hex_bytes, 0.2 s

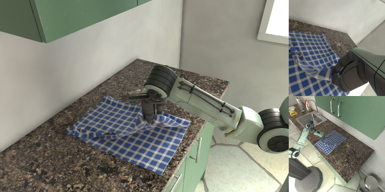R 2 547 644, 0 100 0, -9 0 100, 0, tips 20 51 147, 32 65 150, 5 63 148, -16 60 146. Camera 681, -2 57 82, 100 3 0

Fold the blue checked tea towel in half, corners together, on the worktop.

7D2768930800800800FFF800800800800800800800800800800800800
